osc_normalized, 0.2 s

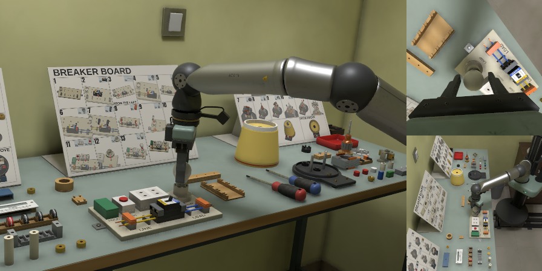R 701 -47 78, 0 2 -100, -1 100 2, 65. Camera 601 1122 500, 5 -96 -27, -99 -7 9

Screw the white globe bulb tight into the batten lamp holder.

[0.000, 0.000, 0.000, 0.000, 0.000, 0.000, -0.14]
